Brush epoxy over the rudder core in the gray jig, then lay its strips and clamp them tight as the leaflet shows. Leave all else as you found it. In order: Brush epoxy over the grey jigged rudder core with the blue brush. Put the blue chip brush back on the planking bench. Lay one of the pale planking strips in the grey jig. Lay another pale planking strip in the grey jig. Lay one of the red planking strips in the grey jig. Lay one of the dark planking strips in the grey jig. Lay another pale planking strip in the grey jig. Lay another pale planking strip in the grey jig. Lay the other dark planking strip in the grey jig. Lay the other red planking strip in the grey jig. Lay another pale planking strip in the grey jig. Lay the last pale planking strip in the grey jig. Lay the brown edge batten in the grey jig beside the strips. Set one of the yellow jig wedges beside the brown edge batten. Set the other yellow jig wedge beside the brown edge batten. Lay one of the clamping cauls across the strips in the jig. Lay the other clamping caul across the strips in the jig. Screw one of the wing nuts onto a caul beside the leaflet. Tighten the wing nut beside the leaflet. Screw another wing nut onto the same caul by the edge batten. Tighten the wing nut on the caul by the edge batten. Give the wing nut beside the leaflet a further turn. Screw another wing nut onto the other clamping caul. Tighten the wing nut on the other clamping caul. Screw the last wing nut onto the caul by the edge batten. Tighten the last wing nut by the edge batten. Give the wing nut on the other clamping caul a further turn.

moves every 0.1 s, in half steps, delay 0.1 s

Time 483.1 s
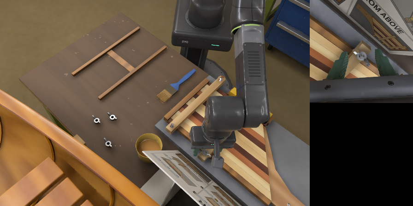C558 R538696328500600500403500476050e554593408

R501500502500390500500
R501498502501390502500
R501498502501390502500
R501498502500390500500
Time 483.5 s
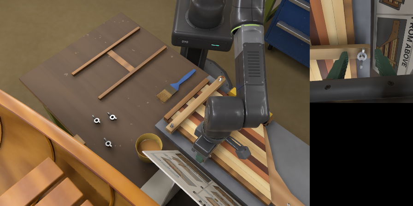C558 R538696328500600500452500412050e555593408

R498498501500390500500
R498498501500390500500
R501500502500388500500
R501498502500388500500
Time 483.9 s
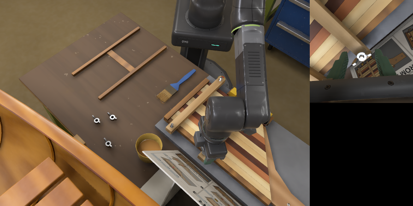C558 R538696328500600500533500406050e554593408

R501498502500390500500
R499498502500390500500
R499498502500398500460
R501498502500436500460
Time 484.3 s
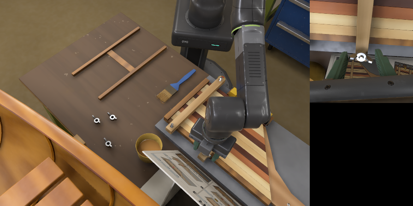C558 R538696328500600500592500461050e554593408

R501498502500476500460
hold
R499498502498500499460
R501498502498500499477
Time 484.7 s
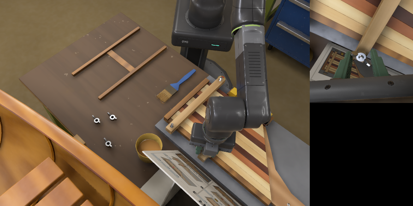C558 R538696328500600500598500480017e554593408

R501498502500500500500
hold
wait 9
R501498502500546500504
R501498502500594500500
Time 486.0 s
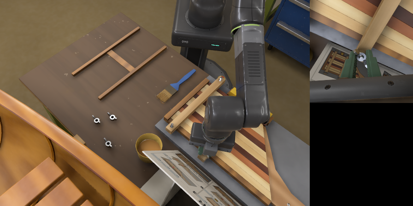C558 R538696328500600500597500476017e554593408

R501498502500610500500
R501498502500610500500
R499498502500610500500
R499498502500610500500
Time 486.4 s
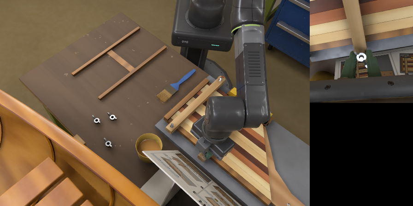C558 R538696328500600500548500413017e555593408

R499498502500610500500
R499498502500612500500
R499498504500612500500
R499498504500610500500
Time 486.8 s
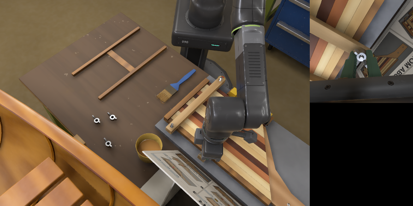C558 R538696328500600500467500405017e555593408

R499498504500610500500
R499498504500612500500
R499498504500612500500
R500498506500610500500
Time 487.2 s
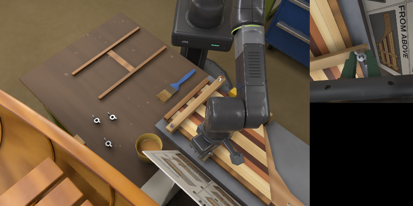C558 R538696328500600500408499461017e554593408

R500498506500610500500
R502498506499610498500
R501498504499610498500
R501498504501612498500
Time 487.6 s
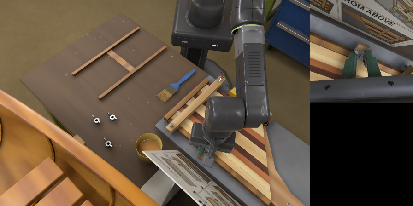C558 R538697328500600499409500542017e554593408

R501498504502612499500
R501498504500610500500
R501498504500610500500
R501498504499610498500
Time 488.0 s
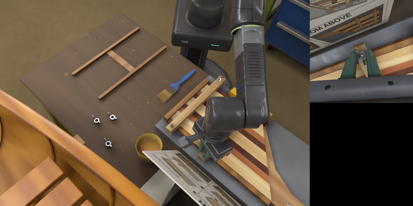C558 R538697328499600500470500596017e554593408

R501496504499610498500
R501496504500612500500
R501496504500612500500
R501496504500610500500
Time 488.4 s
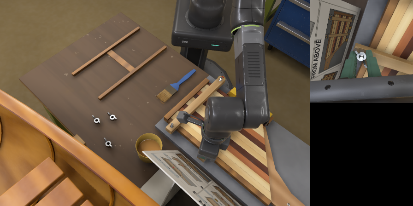C558 R538697328500600500551500586017e554593408

R501496504500610500500
R501496504500604500533
R501496504500564500500
hold
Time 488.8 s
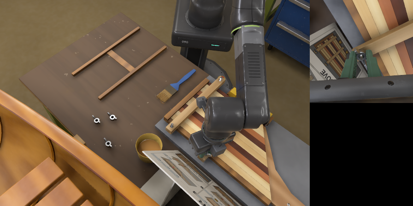C558 R538697328500600500597500526017e554593408

hold
hold
hold
hold
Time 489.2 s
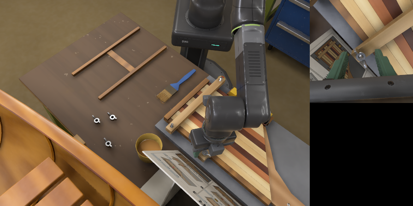C558 R538696328500600500597500523050e554593408

hold
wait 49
R501476502
R497454503
R477456513
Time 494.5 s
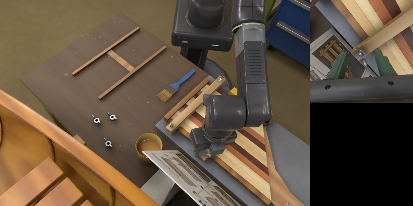C558 R538692328500600500597500523050e554591410

R456474523498494501494
R451486526500468500500
R453492526500440500500
R455496523500428500500
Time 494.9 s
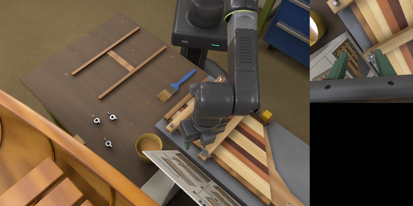C558 R528688333500600500589500545050e550588414

R455498525500426500500
R457498524500424500494
R455498525500424500500
R455498525500426500494
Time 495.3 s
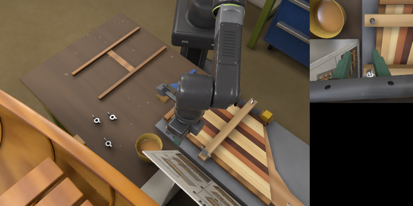C558 R518688338500600500551500586038e545586416

R455498523500426500500
R456500523501424502500
R457500524501424502500
R457498524500424500500
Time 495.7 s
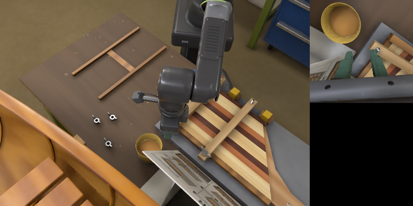C558 R509688343500600500496500600032e540585418

R455498525500426500500
R455498525500426500503
R456498523501424502500
R456498523501424502500
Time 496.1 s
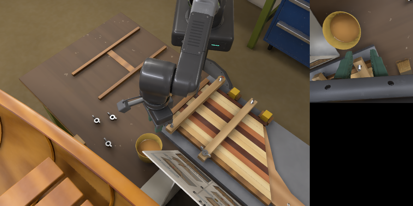C558 R499688348500600499443500582032e535584420

R457498524500424500500
R455498525500424500497
R455498523501426502500
R456500523501426502500
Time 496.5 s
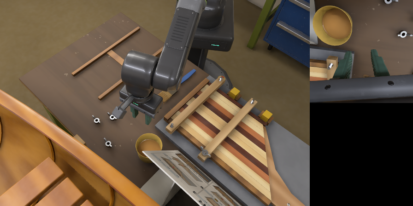C558 R489688353500600500408500538035e531583422

R457502524500424500500
R457504524500424500500
R456506523500424500500
R460512521501424502500
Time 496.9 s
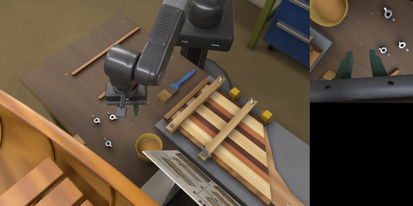C558 R479689357500600500402500482030e525584423

R460518521501426502500
R464524520500426500500
R466530520500428500500
R470538519501440502500
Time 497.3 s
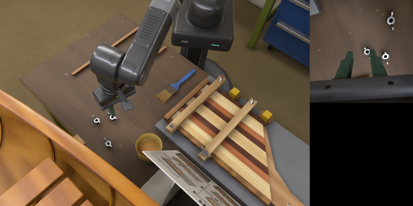C558 R471695362500600500426500432030e520587423

R473540516501458502500
R480536512500478500500
R486528508
R493514506
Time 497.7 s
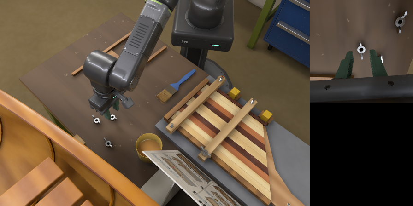C558 R465703364500600500442500419030e516590421

hold
hold
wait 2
R504498501
hold
